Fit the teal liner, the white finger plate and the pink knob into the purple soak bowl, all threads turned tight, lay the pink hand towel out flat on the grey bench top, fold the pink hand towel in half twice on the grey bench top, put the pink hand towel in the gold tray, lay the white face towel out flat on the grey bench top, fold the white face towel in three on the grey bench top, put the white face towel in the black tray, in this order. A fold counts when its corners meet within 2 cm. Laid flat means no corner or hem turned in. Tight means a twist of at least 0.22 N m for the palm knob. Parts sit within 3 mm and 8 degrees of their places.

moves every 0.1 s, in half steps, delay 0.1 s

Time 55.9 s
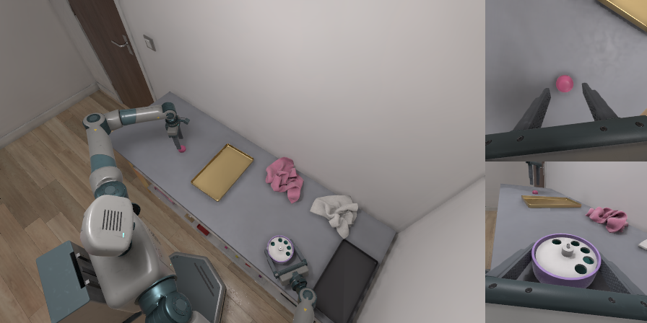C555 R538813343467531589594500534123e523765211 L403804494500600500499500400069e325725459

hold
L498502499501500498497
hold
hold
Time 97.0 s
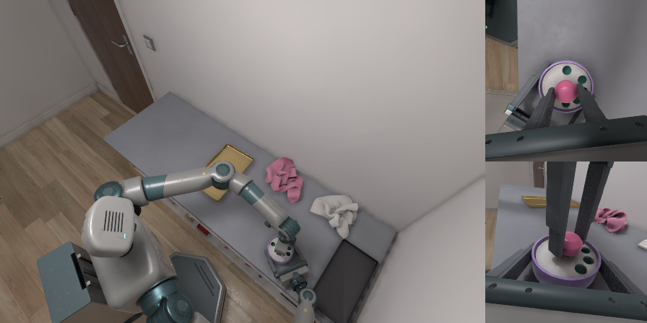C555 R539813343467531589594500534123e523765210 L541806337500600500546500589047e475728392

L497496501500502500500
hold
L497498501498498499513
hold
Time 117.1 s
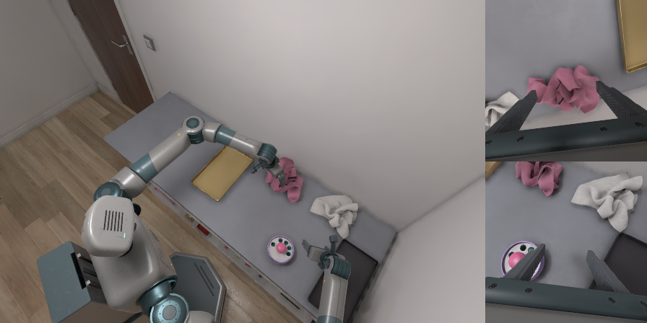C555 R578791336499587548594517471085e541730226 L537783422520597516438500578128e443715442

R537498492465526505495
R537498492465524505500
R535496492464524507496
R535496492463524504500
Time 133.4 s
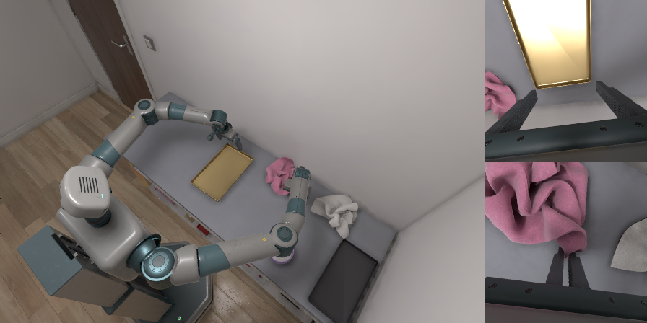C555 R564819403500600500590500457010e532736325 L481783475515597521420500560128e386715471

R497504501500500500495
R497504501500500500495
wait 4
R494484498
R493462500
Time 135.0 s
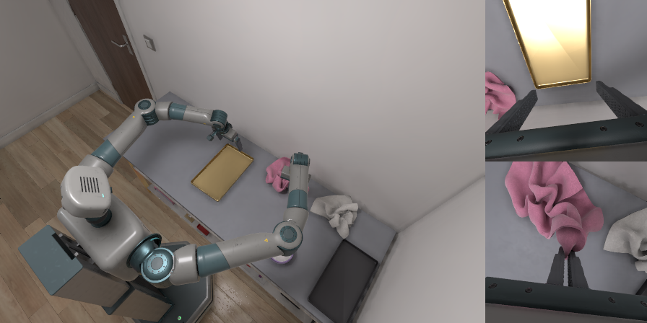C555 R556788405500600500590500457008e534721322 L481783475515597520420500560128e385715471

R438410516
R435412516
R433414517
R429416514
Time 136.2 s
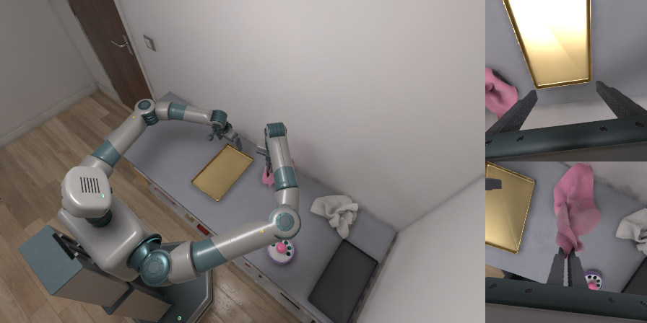C555 R528751412500600500590500457008e530702328 L481783475515597521420500560128e385715471

hold
hold
R498498499502500501500
hold
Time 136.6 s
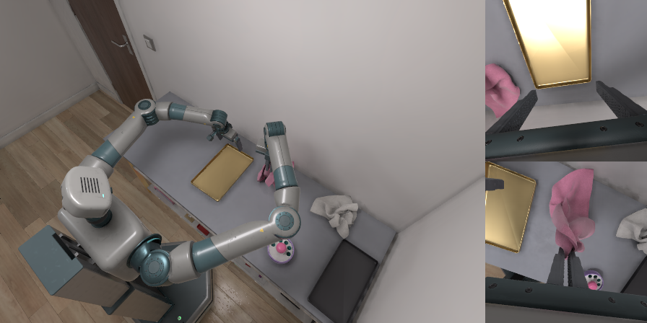C555 R528751412500600500590500457008e530702328 L481783475515597521420500560128e385715471

hold
hold
R496496499e498496506 Le504500498
R496490499e498490506 L498492499e504494498
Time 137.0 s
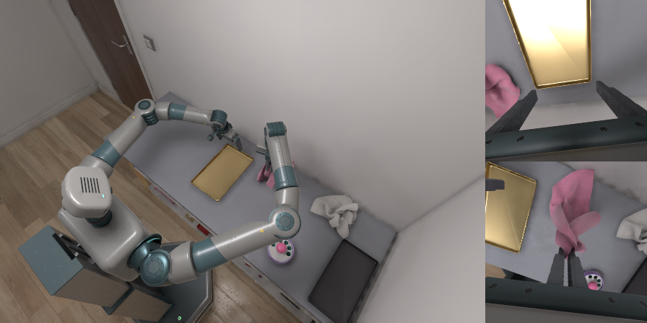C555 R528751412500600500591501457008e530702328 L481783475515597521420500560128e385715471

R497480498e498480506 L498480499e504486498
R497468498e498474506 L497468498e506474499
R497458498e500466507 L497458498e504466498
R496448499e499456509 L496448499e504456498
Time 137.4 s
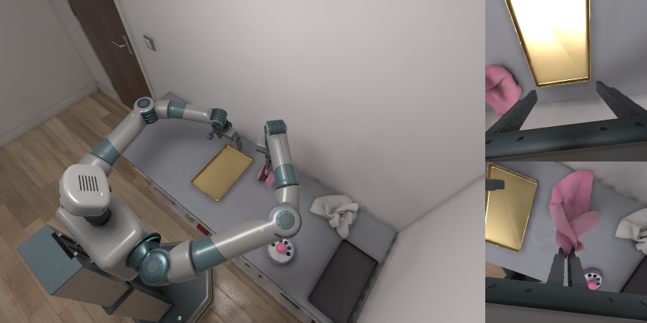C555 R528746411500600500591501458008e530698328 L481779475515597521420500560128e385710471

R496438499e498448510 L497440501e504450498
R497438501e497446508 L497440501e504450498
R497442501e497450508 L498442499e504452498
R496452499e498456506 L497450498e506456499
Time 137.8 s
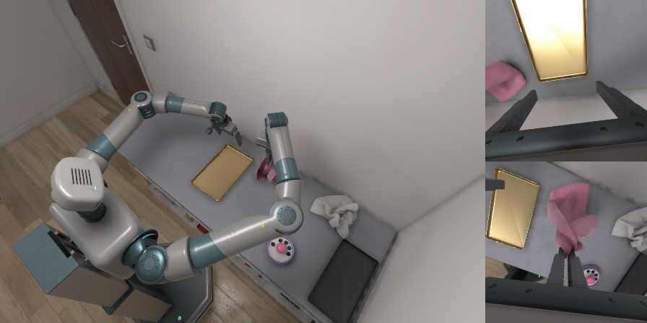C555 R528736412500600500591501457008e530688328 L481769475515597521420500560128e385701471

R497452498e500456507 L497452498e504456498
R497448498e500452507 L497450501e504454498
R498440499e497446508 L497442501e504450498
R496450499e497454508 L496450499e506456499
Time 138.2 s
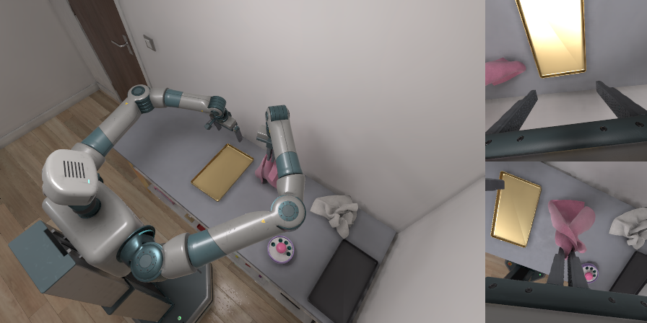C555 R528728411500600500591501458008e530679328 L481760475515597520420500560128e385692471

R496454499e499458509 L497454498e504460498
R496452499e499458509 L497452498e506458499
R497448501e499454509 L498448499e507454497
R498448499e499452509 L498448499e507454497
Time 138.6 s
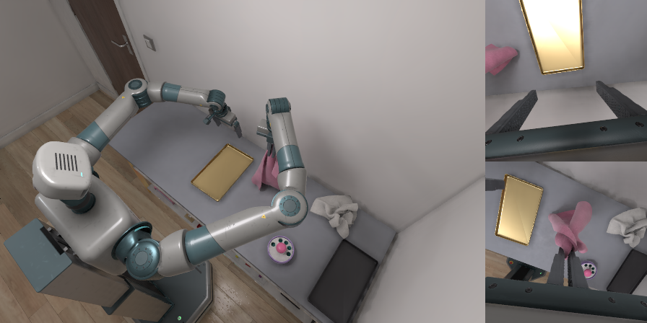C555 R528719412500600500591501458008e530671328 L481751475515597521420500560128e385684471

R497448498e498452506 L496448499e506454499
R497448498e498452506 L496450499e504456498
R496450499e497456508 L496452499e506456499
R496452499e499458509 L498454499e507460497
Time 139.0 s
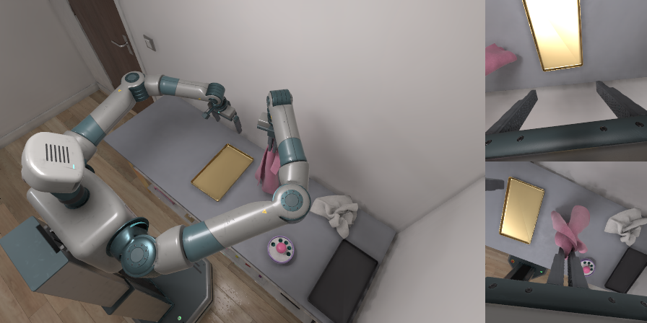C555 R528711411500600500591501457008e530662328 L481743475515597521420500560128e385675471

R496450499e499456509 L498450499e507456497
R496446499e499452509 L498446499e507454497
R497444498e499450509 L496444499e504452498
R497444498e499450509 L496446499e504452498
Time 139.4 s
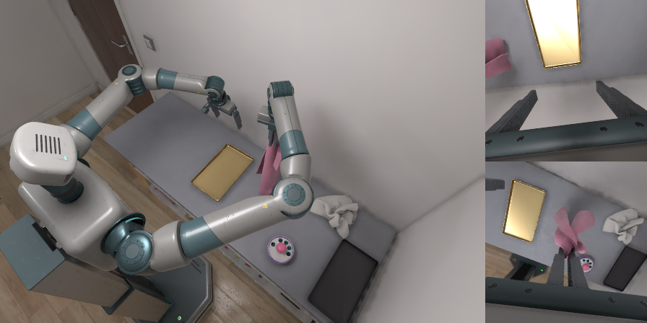C555 R528702411500600500591501458008e530654328 L481734475515597521420500560128e385667471

R496446499e499450509 L496448499e504452498
R497446501e499448509 L497446498e507450497
R497448501e499448509 L497448498e507452497
R498454499e500452507 L497454498e507456497
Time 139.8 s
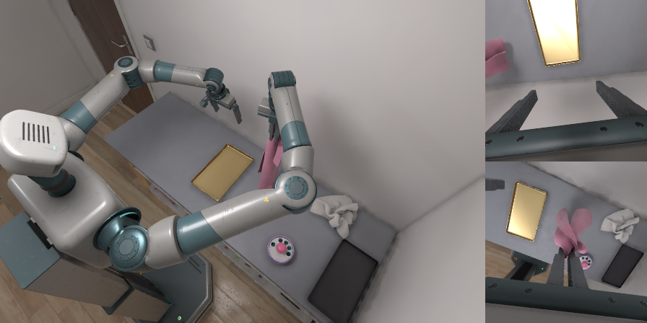C555 R528693412500600500591501458008e530644328 L481725475515597521420500560128e385657471

R497464498e500464507 L496466499e507466497
R497476498 L497476501
hold
hold
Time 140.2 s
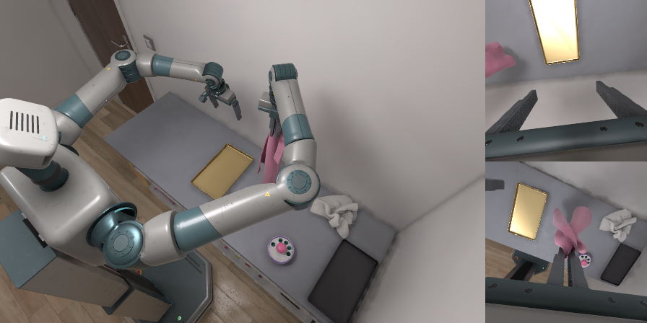C555 R528689411500600500591501458008e531640328 L481721475515597521420500560128e385652471

hold
hold
hold
hold
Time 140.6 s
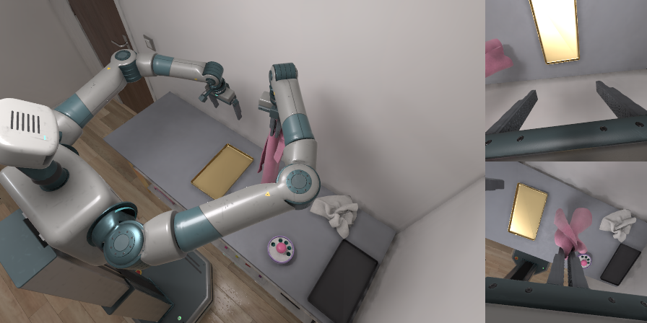C555 R529688411500600500591501458008e531640328 L481721475515597520420500560128e385652471

R496496499
hold
hold
hold
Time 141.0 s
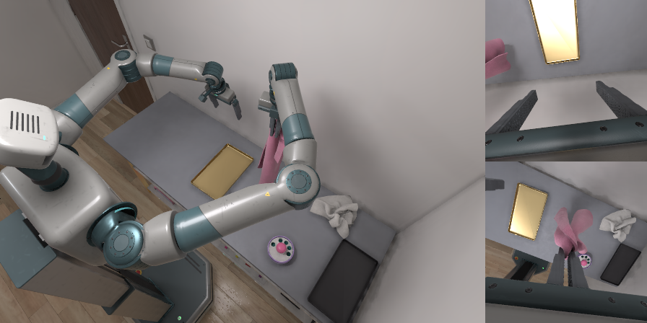C555 R529688412500600500591501458008e531639328 L481721475515597521420500560128e385652471

L497498498
hold
hold
hold
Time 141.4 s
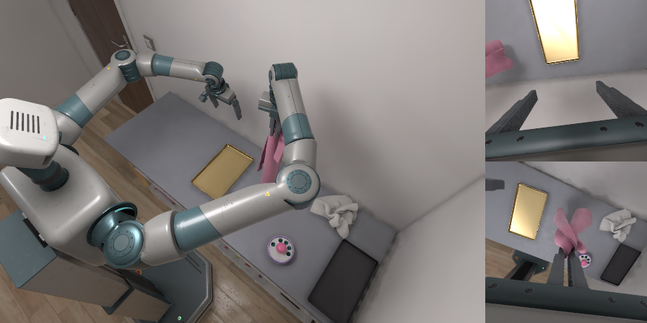C555 R528688412500600500591501458008e531639328 L481721475515597521420500560128e385652471

hold
hold
hold
hold
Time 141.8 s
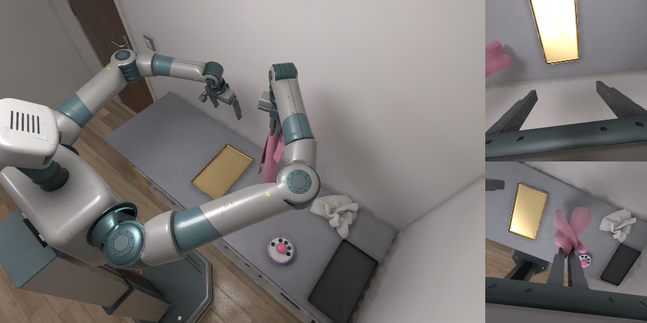C555 R529688412500600500591501458008e531639328 L481721475515597521420500560128e385652471

hold
hold
hold
hold
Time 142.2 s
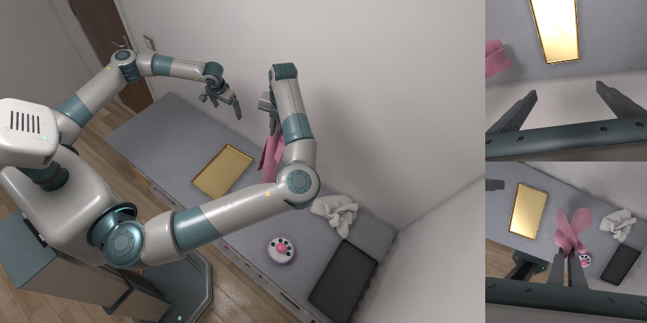C555 R528688412500600500591501458008e531639328 L481721475515597521420500560128e385652471

hold
hold
hold
hold
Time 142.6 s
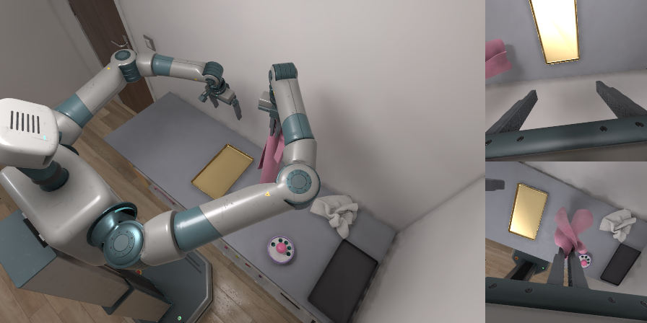C555 R529688412500600500591501458008e531639328 L481721475515597521420500560128e385652471

hold
hold
hold
hold
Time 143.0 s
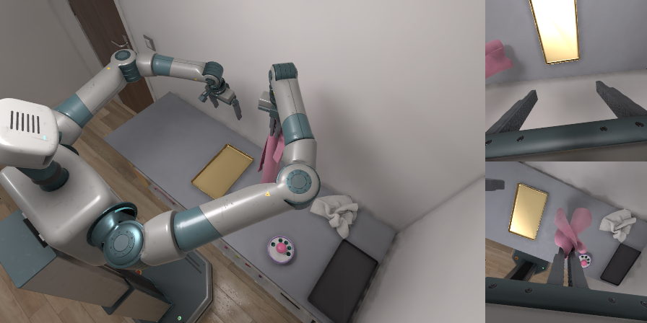C555 R528688412500600500591501458008e531639328 L481721475515597521420500560128e385652471

hold
hold
hold
hold
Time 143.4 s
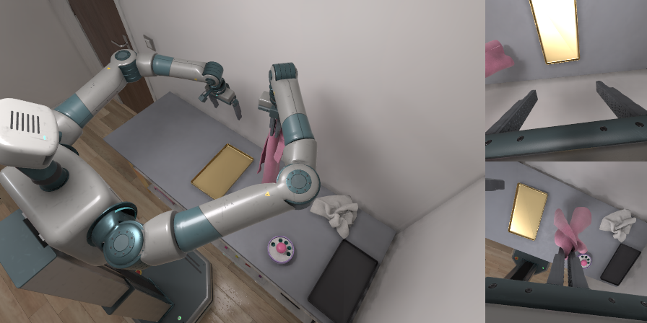C555 R528688412500600500591501458008e531639328 L481721475515597521420500560128e385652471

hold
hold
hold
hold
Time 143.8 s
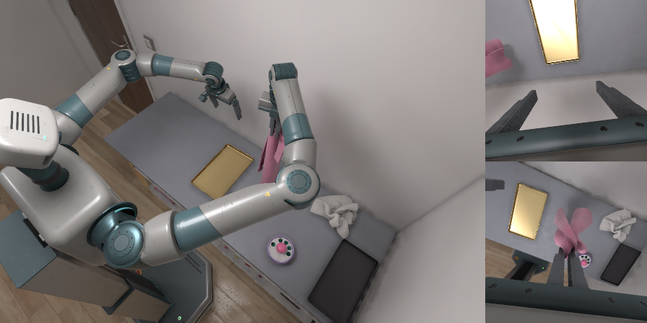C555 R528688412500600500591501458008e531639328 L481721475515597521420500560128e385652471

hold
hold
hold
hold
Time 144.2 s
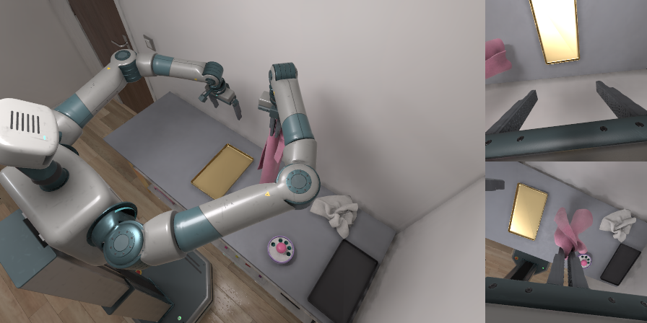C555 R528688412500600500591501458008e531639328 L481721475515597521420500560128e385652471

hold
hold
hold
hold
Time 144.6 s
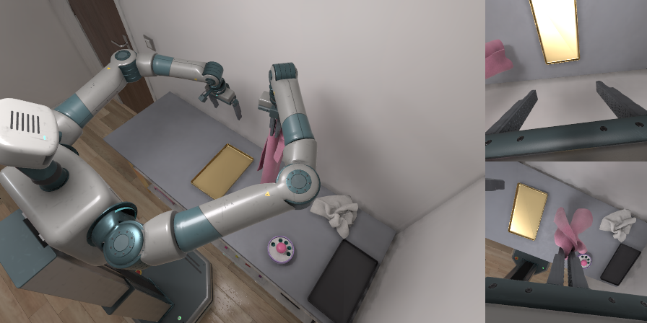C555 R528688412500600500591501458008e531639328 L481721475515597521420500560128e385652471

hold
hold
hold
hold
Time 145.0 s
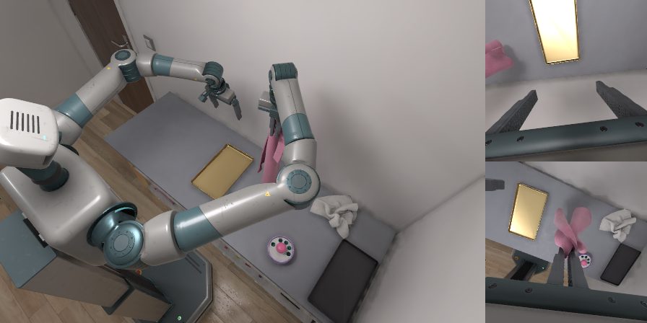C555 R528688412500600500591501458008e531639328 L481721475515597521420500560128e385652471

hold
hold
hold
hold
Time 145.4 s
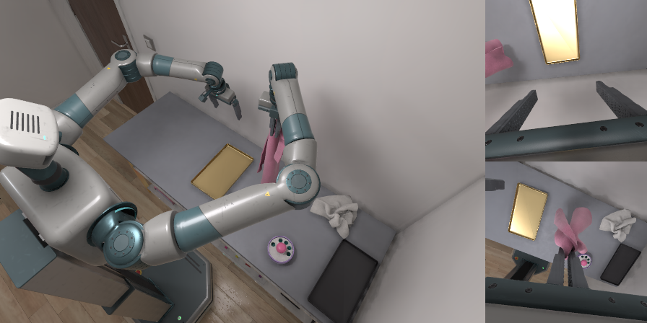C555 R528688412500600500591501458008e531639328 L481721475515597521420500560128e385652471

hold
hold
hold
hold
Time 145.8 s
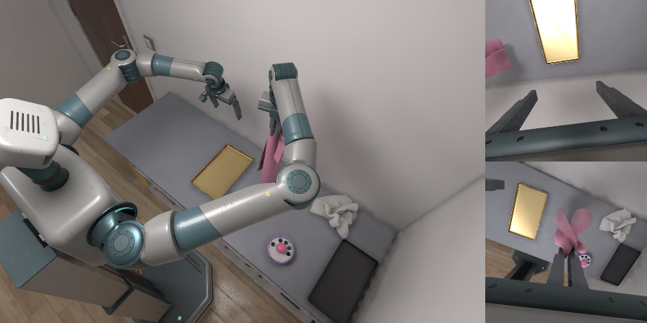C555 R528688412500600500591501458008e531639328 L481721475515597521420500560128e385652471

hold
hold
hold
hold
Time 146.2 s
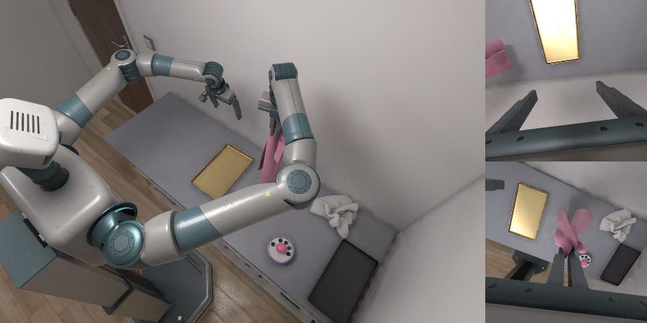C555 R528688412500600500591501458008e531639328 L481721475515597521420500560128e385652471

hold
hold
hold
hold
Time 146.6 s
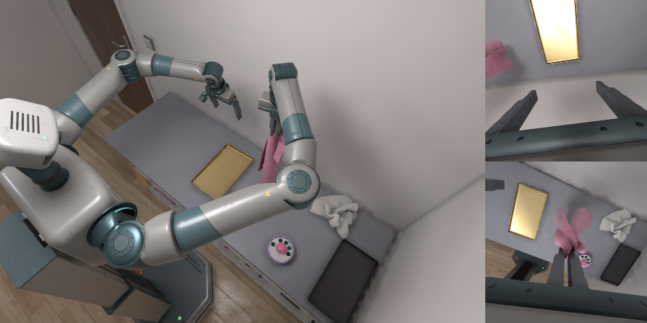C555 R528688412500600500591501458008e531639328 L481721475515597521420500560128e385652471

hold
hold
hold
hold
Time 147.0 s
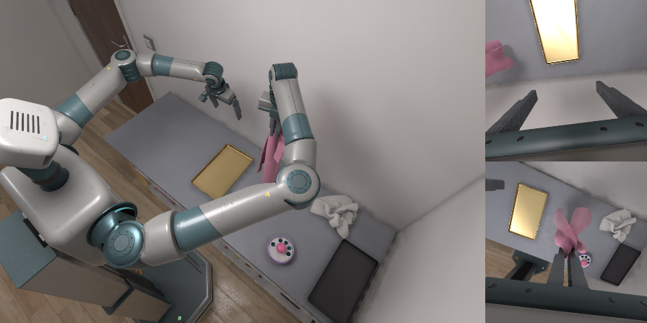C555 R528688412500600500591501458008e531639328 L481721475515597521420500560128e385652471

hold
hold
hold
hold
hold
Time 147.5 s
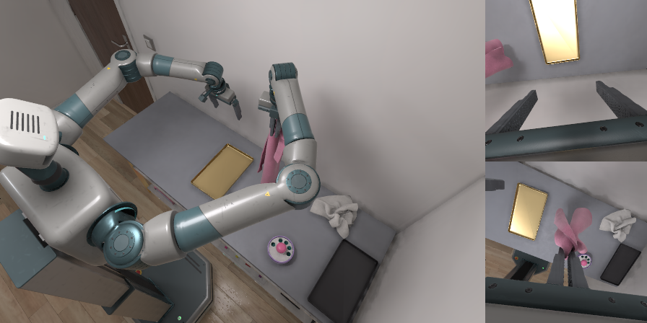C555 R528688412500600500591501458008e531639328 L481721475515597521420500560128e385652471

hold
hold
hold
hold
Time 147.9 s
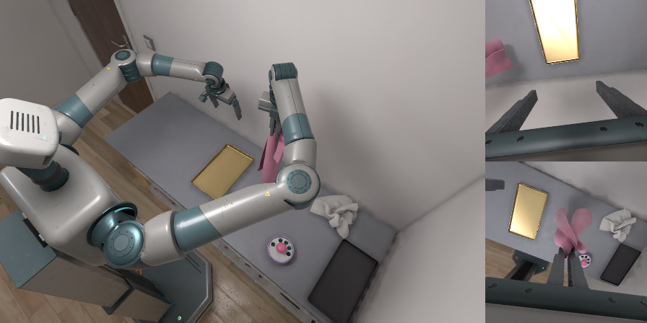C555 R528688412500600500591501458008e531639328 L481721475515597521420500560128e385652471

hold
hold
hold
R491496503500502500500 L493502500496496499500
R485498507500504500500 L490508500491492496496
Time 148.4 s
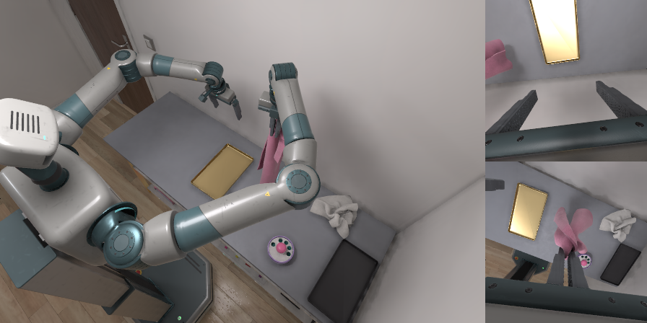C555 R528688412500600500590501457008e530639328 L481721475515597520419500559128e385652471

R478498514500508500500 L484514501483486496500
R473498518500512500500 L482520502480482494500
R471496521500512500500 L482520502477480494500
R470496518501512498500 L482522502477480494495
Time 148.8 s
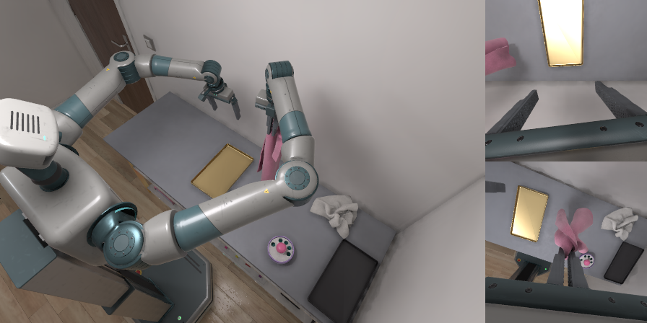C555 R525688414500600500588500452008e529639331 L479724476517598511414509551124e382656473

R472498519501512498500 L483522500477480494500
R473500518500514500500 L483520500477480494500
R472498519502514501500 L483522500477480494500
R471498521502514501500 L484520501477480494495
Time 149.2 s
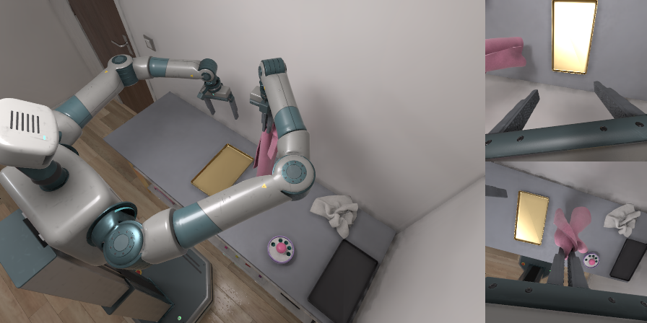C555 R521689418500600500584500446008e528639335 L476728476519598500409518538119e377661475

R471496521500514500500 L483520503477480494500
R472496519500514500500 L482520505476480493500
R472496519500512500500 L482520505476480493500
R470496518501512498500 L481520504477480494495
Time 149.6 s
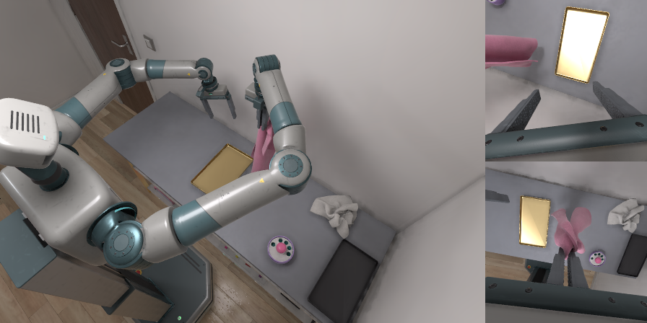C555 R516688422500600500579500439008e526638339 L473732477524596488406526523114e372667477

R470498518500512500500 L483518500477480494500
R473498518500514500500 L486518500477480494497
R473498518500514500500 L484518501477480494500
R476498517501514498500 L486520503477480494500
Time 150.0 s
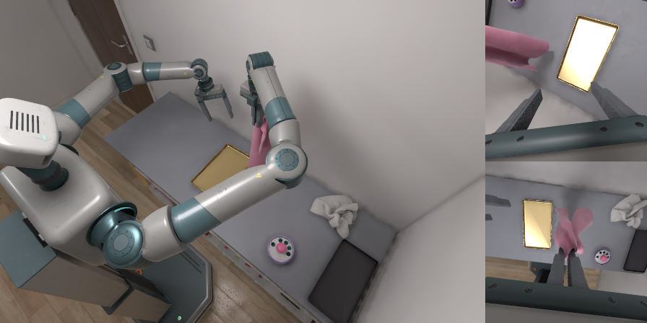C555 R511688426500600500575500433007e525637343 L471736477529593478405531508106e367672478

R473498518501512498500 L485518504477480494500
R472498519502512501500 L483518503476480493495
R472498519502512501500 L486516503476480493500
R475498519500514500500 L486518503477480494500
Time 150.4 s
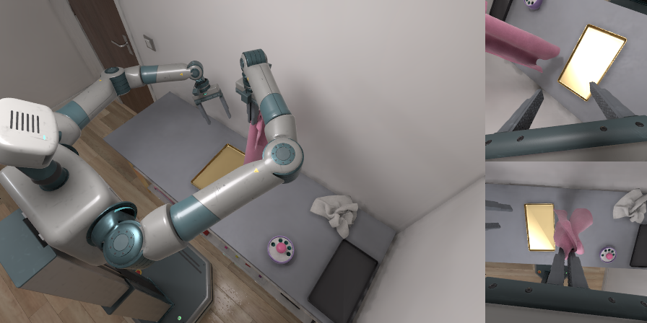C555 R507688429500600500569500428007e523637346 L469739478536588469407535491101e361678478

R475498519500514500500 L488518504477480494500
R475496519500514500500 L485520504477480494495
R473496518500514500500 L485518504477480494500
R473496518501512498500 L486518503477480494500
